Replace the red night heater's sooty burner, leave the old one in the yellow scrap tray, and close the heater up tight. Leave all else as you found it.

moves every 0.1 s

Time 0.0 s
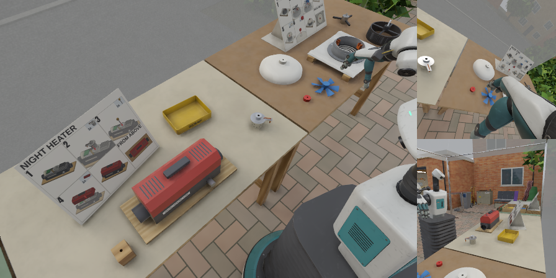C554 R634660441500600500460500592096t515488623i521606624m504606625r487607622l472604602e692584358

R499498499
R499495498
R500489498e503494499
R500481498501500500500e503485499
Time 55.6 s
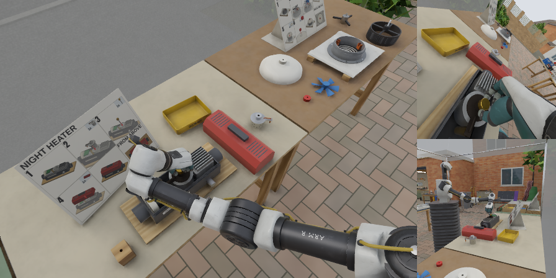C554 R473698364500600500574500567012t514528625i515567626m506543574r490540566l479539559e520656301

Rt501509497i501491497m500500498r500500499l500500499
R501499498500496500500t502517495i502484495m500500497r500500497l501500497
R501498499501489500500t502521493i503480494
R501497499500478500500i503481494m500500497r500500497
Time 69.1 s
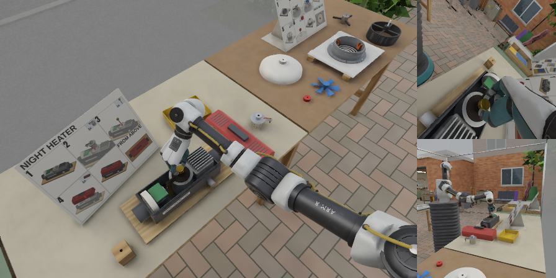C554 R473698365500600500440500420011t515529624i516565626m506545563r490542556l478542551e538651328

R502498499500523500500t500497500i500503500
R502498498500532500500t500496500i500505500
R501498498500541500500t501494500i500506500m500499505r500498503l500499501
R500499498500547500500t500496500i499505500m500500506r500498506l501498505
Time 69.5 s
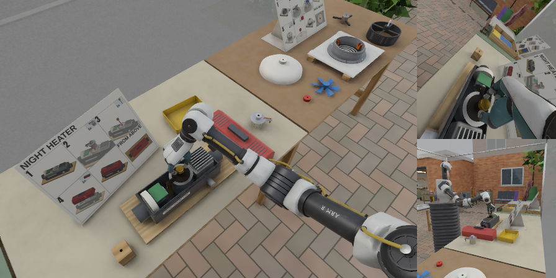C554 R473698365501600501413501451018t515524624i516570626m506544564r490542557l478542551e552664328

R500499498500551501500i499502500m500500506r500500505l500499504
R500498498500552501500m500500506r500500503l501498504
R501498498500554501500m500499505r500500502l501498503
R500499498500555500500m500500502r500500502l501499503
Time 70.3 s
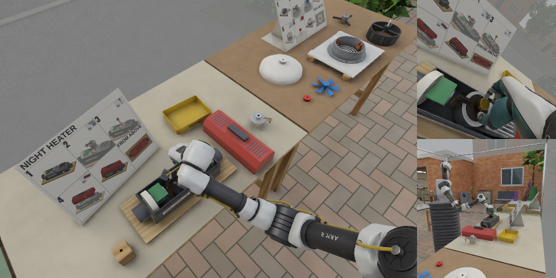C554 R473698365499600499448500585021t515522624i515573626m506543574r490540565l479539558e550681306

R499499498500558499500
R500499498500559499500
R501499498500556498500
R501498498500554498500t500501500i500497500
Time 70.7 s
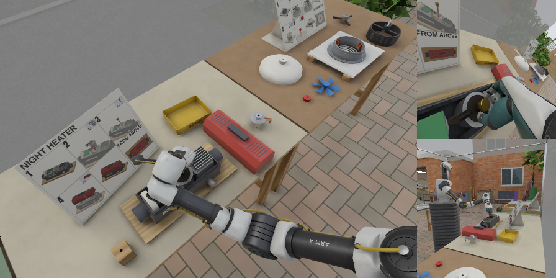C554 R473698364499600500526501597021t515522624i515573626m506543574r490541566l479539559e533672299

R501497498500547498500t500505500i500493500
R501497498500538499500
R501498498500524500500t500504500i500493500
R502497498500512500500t500504500i500493500
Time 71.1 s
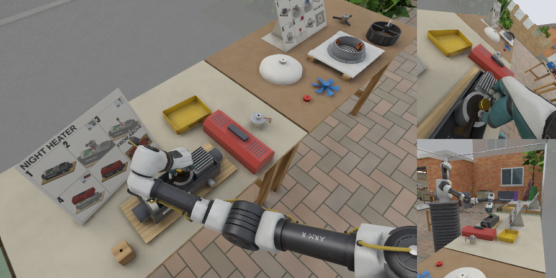C554 R473698365500600500572500569014t515526624i515567626m506543574r490541566l479539559e521657301

Rt500504500i500498499
R501498498t501505499i501493498
R500498498500495500500t501512496i502486495m500500497r500500498l500501498
R500498499500488500500t502517495i503481494r500500497l501500497
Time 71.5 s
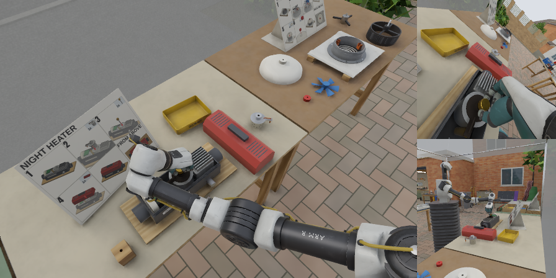C554 R473698364500600500573500568012t515528624i515565626m506544574r490541565l479539559e521657301

R500498499500476500500t501513496i502484495m500500497l501500497
R500497499500464500500m500500497r500500497l501501497
R500498499500454500500t501513496i503484495m500500497r500500497l500500498
R501498499500448501500m500500497l500500498
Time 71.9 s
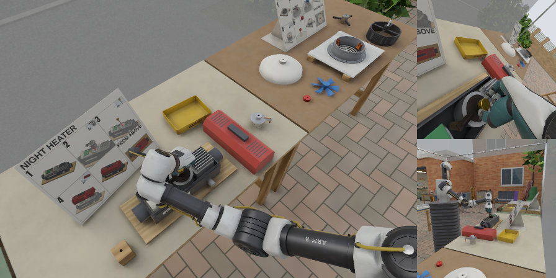C554 R473698365500600499535500594011t515528624i515565626m507544569r490541561l479540555e530669299

R501498498500444501500m500500497r500501497l500500498
R501497499501442500500t500513497m500500497l500501498
R501497499501442500500
R501497499500442500500t500516496i503481494m500500497r500501497l500501498
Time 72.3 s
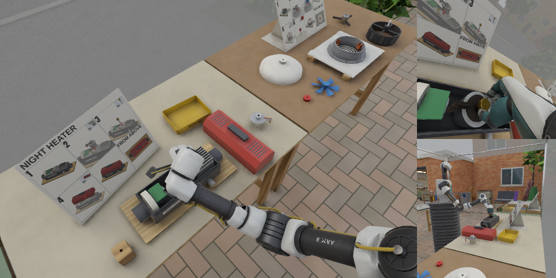C554 R473698365500600500467500594011t516528624i516564626m507544566r490541559l479540553e547680304

R501497498499442500500t500518494i503479493
R501497498499442500500m500501498l500501499
R502497498499443501500m500501498r500501499
R502497498499444501500
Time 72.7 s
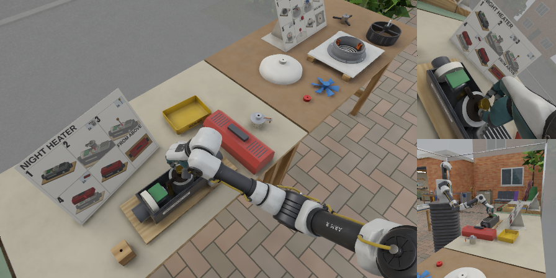C554 R473698364501600501405500531011t515529624i515565626m507545563r490542556l478541551e560677319

R501497498499445500500
R501497498499447500500
R501497499499449500500
R502497499499453500500
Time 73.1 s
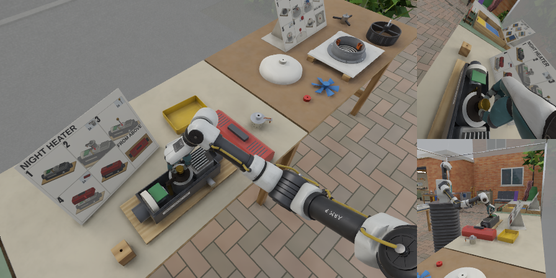C554 R473698364500600500409500458011t515528624i515564626m507545562r490543556l478541551e554665328

R502497499500459500500
R502497498500468500500
R502497498500477500500
R502497498500488500500
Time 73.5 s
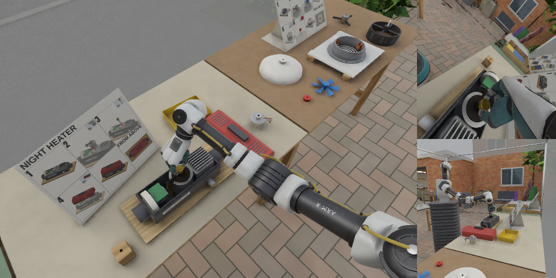C554 R473698364499600500439499421011t515528624i515564626m507545562r490543556l478541551e539652328

hold
hold
R502497498501500499500t501515496i502483494
R502497498501501499500t501506499i501493499
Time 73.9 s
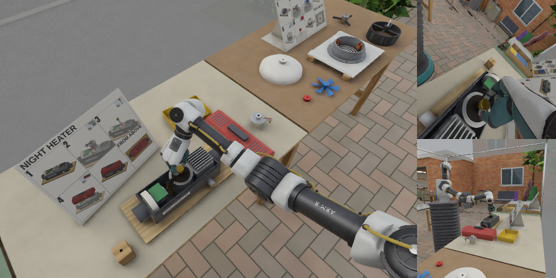C554 R473698364500600500442500419011t515528624i515564626m507545562r490543556l478541551e538651328

R501498499500512500500t500499500i500501500
R501498499500525500500t500497500i500503500
R502498499500534500500t500496500i500505500
R501498499500541500500t500494500i500507499m500499505r500498504l501498502
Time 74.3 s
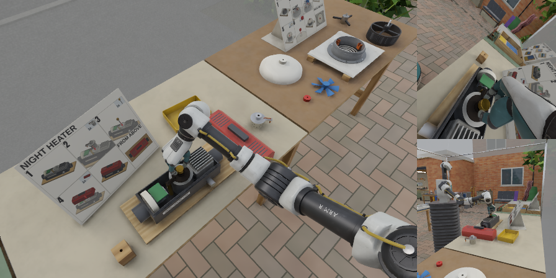C554 R473698364501600500421500439016t514525624i515568626m507545562r490543556l478541551e548660328

R501498499500547500500t500497500i500506499m500498507r500499504l500498505
R500498497500552501500i500503499m500499509r500497504l500498505
R500498498500554501500i500499500r500499505
R499498498500556500500m500501505r500499505
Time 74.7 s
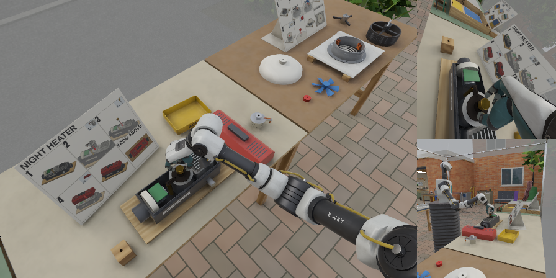C554 R473698365500600500400500505021t514522624i515573625m507543571r490540561l478539556e561673324

R499498498500557500500r500501503l501500502
R499498498501558500500r500500502
R500499499501558499500r500500502
R500499499500558499500l500500502
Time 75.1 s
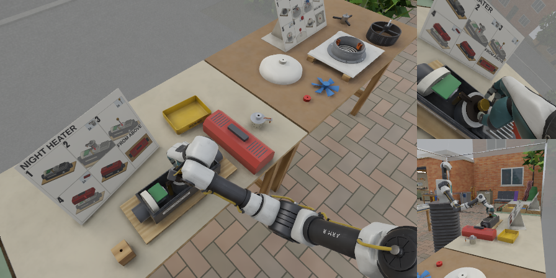C554 R473697365499600500434500575021t514522624i515572625m507544574r490540565l479539558e553680309

R501499498500558499500
R501499498500559499500
R500499498500558498500
R500499498500557498500
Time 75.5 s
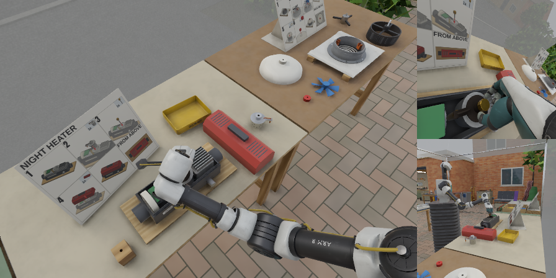C554 R473698365499600499510501600021t514522624i515572625m507544574r490540566l479539560e536675300

R501498498500554498500t501502500i500497500
R501498498500546499500t501504500i500496500
R501497498500535499500i500496500
R501498498500522499500t500503500i500496500
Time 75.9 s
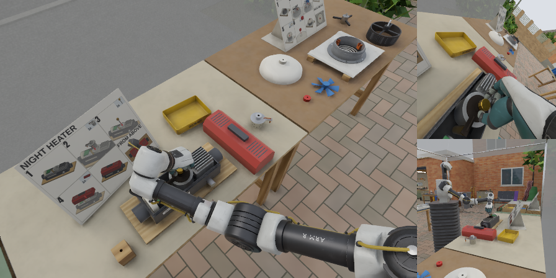C554 R473698365500600500568500573016t515525624i515568625m507544574r490540566l479539560e522659301

R501498498500510500500t500503500i500496500
Ri500496500
R501498498500499500500t500501500i500498499
R501498499500493500500t500508498i501490497m499500498r500500498l500501498
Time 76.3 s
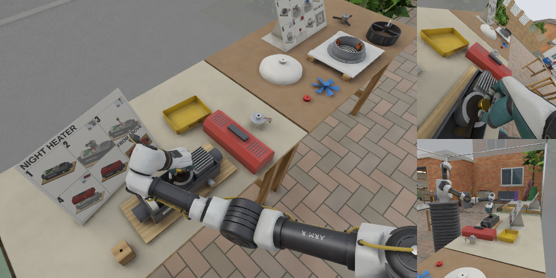C554 R473698365500600500574500567014t515526624i515566626m507544574r490540566l479539560e520656302

R501498499500487500500t501516496i502484495m500500497r500500497l501500497
R501498499500475500500t501518495i503481494m500500497l501500497
R501498498500463500500t501519494m500500497r500500497l501501497
R502498498500453500500i503481494m500500497r500500497l501500498
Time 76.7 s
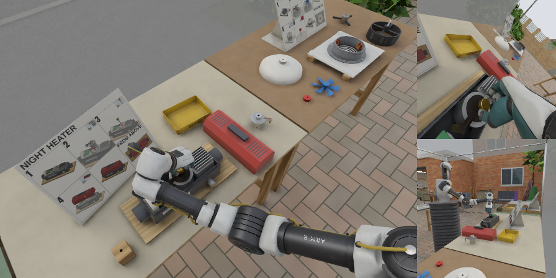C554 R473698365500600499548500587011t516528624i515564625m507544571r490540563l479539556e527666300

R501498499500448501500m500500497r500500497l500500498
R501497499500444501500m500500497r500500497l500500498
R501497499501442500500
R501497499501442500500m500500497r500501497l500501498
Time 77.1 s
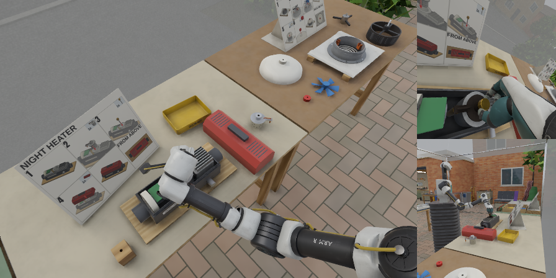C554 R473698364500600500475500597011t517529624i515565625m507544567r490540560l479540554e543679302

R501497499500442501500
R501498499499442501500t499517495m500500497l500501498
R501498498499442500500r499501498
R501498498499443500500
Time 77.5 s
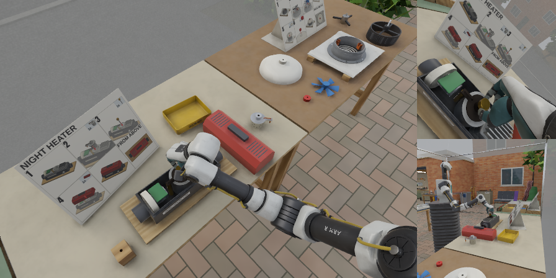C554 R473698364501600501412500548011t517529624i515565625m507544564r490541557l479541551e558679316

R500498499499445500500
R501498499499447501500t499517495m500501499r500502499l500501500
R501498499499448500500
R501499499499449500500
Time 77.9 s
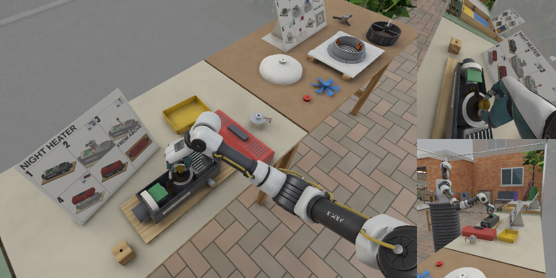C554 R473698364500600501403501474011t516529624i515565625m507545563r490543556l478542551e557669326

R501498499498453500500
R501498499499459500500
R501498499499468500500
R501497498500478500500
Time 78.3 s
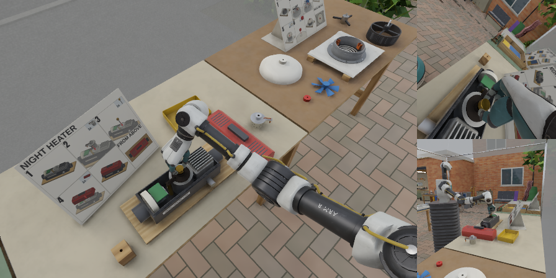C554 R473698365500600500433500425011t515529624i515565625m507545563r490543556l478542551e541655328

R502495498500488500500
R502493498
hold
hold
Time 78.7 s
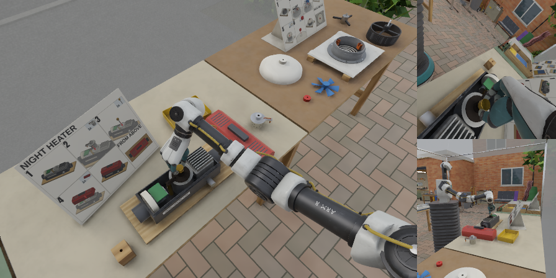C554 R473697364500600500442500419011t515528624i515564625m507545563r490543556l478542551e538651328

hold
R501497498
hold
R501496498
hold
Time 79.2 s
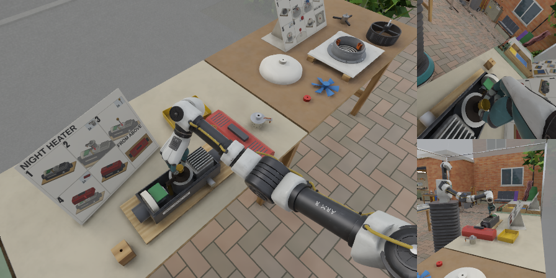C554 R473696364500600500442500419011t515528624i515564625m507545563r490543556l478542551e538651328

hold
hold
R501482498
R501465498t501516495i503482494
R501451498t501515496i503483495
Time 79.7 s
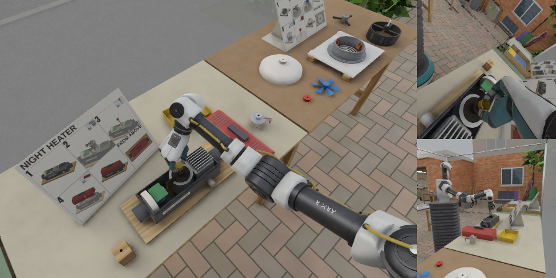C554 R473690364500600500442500419011t515528624i515564625m507545563r490543556l478542551e538650329

R501451496i503484495
R496459490500501500500
R490474482500503499500t501515496
R479487469500506499500
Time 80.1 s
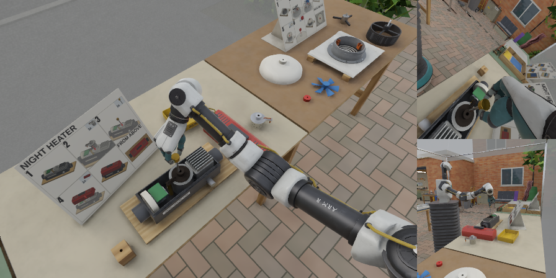C554 R471675361500600500440500420012t514528624i516564625m507545563r490543556l478542551e537647329

R471494458500508500500t501514496i502485495
R466499452500509500500
R465499451500509500500
R467500451500509500500
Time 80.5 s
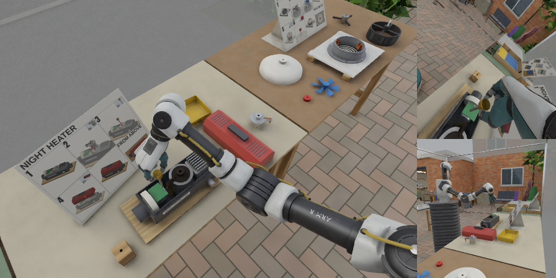C554 R458674344501600500431501428012t514528624i516564625m507545563r490543556l478542551e531654319

R469501451500509500500
R469500452500509500500
R466498453500509501500
R465497451500509501500
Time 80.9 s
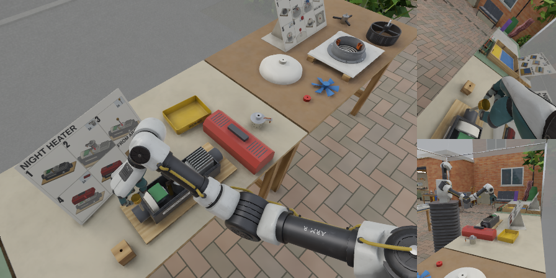C554 R444675324501600500422500437012t514528624i516564625m507545563r490543556l478542551e523657304

R466499451500509500500
R469503453500510500500
R472509458500509500500
R481522468500506501500
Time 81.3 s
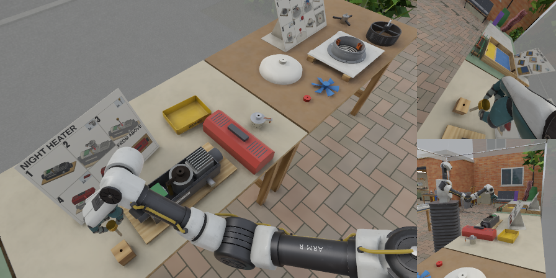C554 R431677306501600499414500448012t514528624i516564625m507545563r490543556l478542551e516656289

R489532481501503501500
R497533492
R499524498
R500512499t503514496
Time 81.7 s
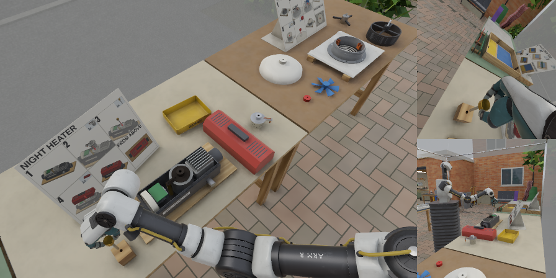C554 R428689301501600500413500451012t514528624i516564625m507545563r490543556l478542551e517659284

hold
hold
hold
hold
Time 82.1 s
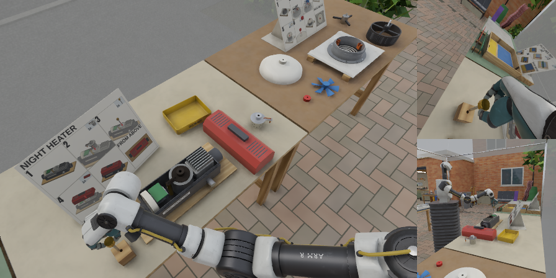C554 R427691301500600500413500450012t516528624i516564625m507545563r490543556l478542551e517660284

hold
R501498499
R501499500
Rt500515496i502486496
R501498499
hold
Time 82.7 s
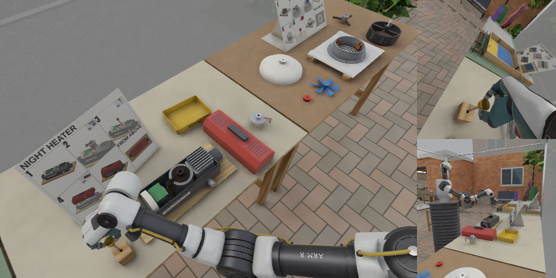C554 R428691301500600500413500450012t516528624i516564625m507545563r490543556l478542551e517660284

hold
R501499499
R503501498
R504503498
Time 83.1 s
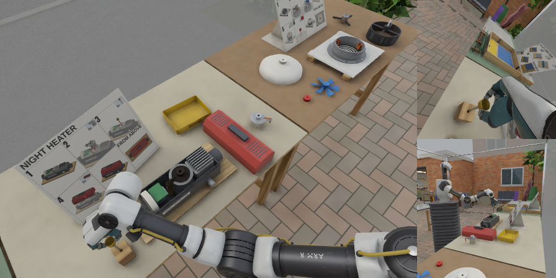C554 R428692301500600500413500450012t516528624i516565625m507545563r490543556l478542551e517660284

R503503498
R502503499
R501504499
R501505500
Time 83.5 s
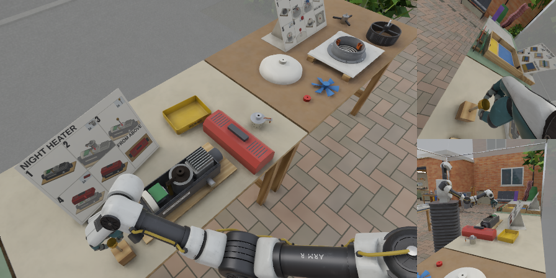C554 R428694301500600500413500450012t516528624i516565625m507545563r490543556l478542551e518662284

R501504499
R501502499
hold
hold
hold
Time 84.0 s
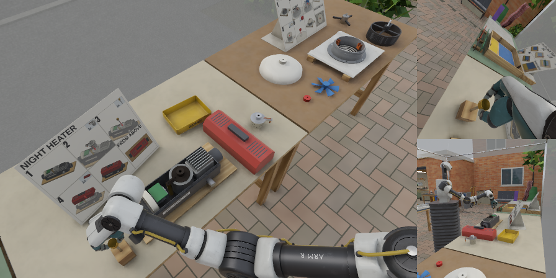C554 R428695301500600500413500450012t516528624i516565625m507545563r490543556l478542551e519662284

R500511498
R500524498
R500529497
R500522498
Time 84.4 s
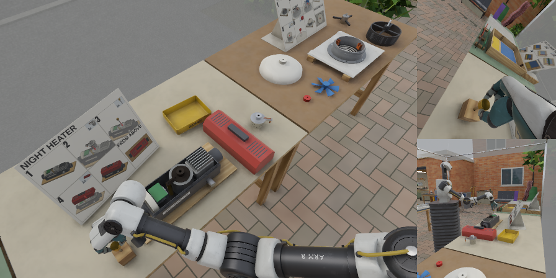C554 R428703301501600500413500450012t516528624i516565625m507545563r490543556l478542551e519663284

R501515498
R501509498
R501504498
hold
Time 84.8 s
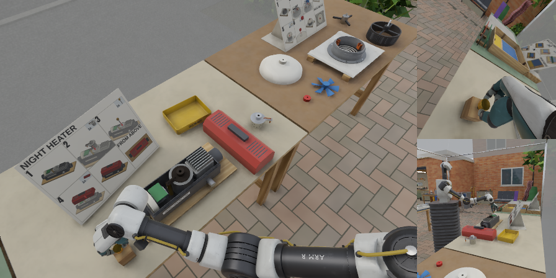C554 R428709301501600500413500450012t515528624i516564625m507545563r490543556l478542551e520664284

hold
hold
R501497498t501507498i501493498
R501495498t500501500i500501500
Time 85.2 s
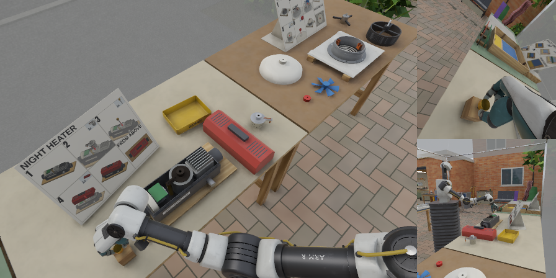C554 R428709301500600500413500450013t515527624i516565625m507545563r490543556l478542551e520664283

R501492498t500498500i500502500
R501486498t500496500i500504500
R501471498t500490500i500511500m500499503r500499502l500499501
R501458499i500510500m500499506r500497503l500500503
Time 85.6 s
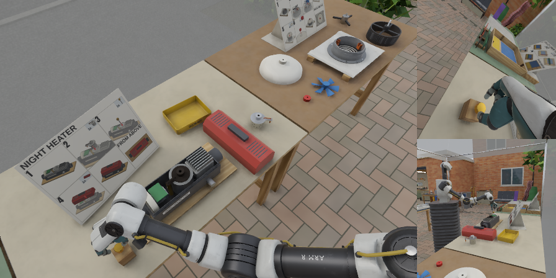C554 R428701301500600500413500450023t515520624i516572626m507544564r490542557l478541552e520664283

R508460511500505500500t500494500r500499505l500499504
R518474524500510499500t500499500i499502500m500500506r500499503l501497504
R529489538500514499500m500500506r500500502l501498505
R534495545500517500500r500501504
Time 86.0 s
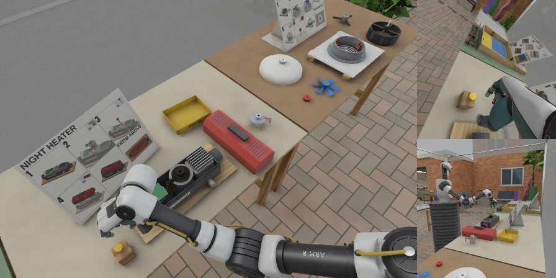C554 R436692312500600500407500464028t515517624i515577625m507544572r490541561l479539557e523667287

R536499547500518500500r500500504
R535498546500518500500r500500503l500500502
R534499545500518499500
R534499545500518499500r500499501
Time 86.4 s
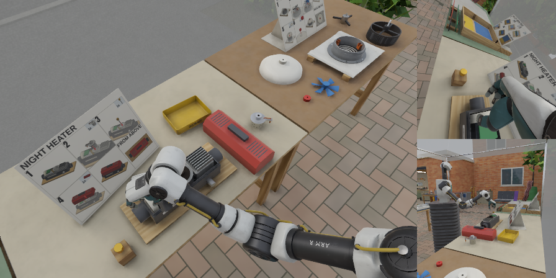C554 R451692331500600499401500489028t515517624i515577625m507544574r490541565l478539560e535674298

R534499546500517500500
R535499548500518500500r500499501
R535500550500518500500m499500501
R533501548500518500500
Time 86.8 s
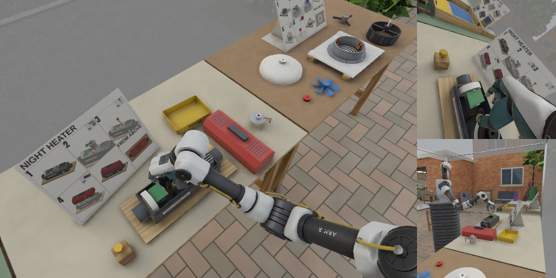C554 R465692351500600499401500514028t515517624i515577625m506544574r490540566l478539560e549677312

R530501543500516500500
R525503534501513500500t500501500i500499500
R516512520501508500500t500506499i500494499m500500499r500500499l500500499
R508523508t500501500i500499500m500499500r500501500l501500500
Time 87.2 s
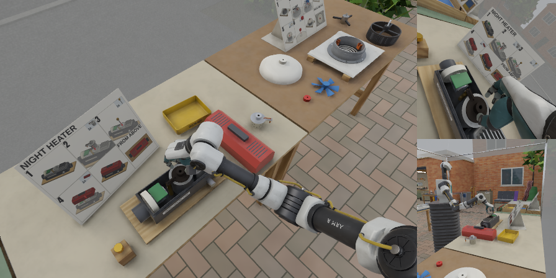C554 R473696364500600499405500530023t515520624i515574625m506544574r490540565l478539559e560676320

R503524501t500506499i500494499m500500499l501500499
R501517499t500499500i500501500m500500501r500500501l501500500
R501508498
Rt500497501
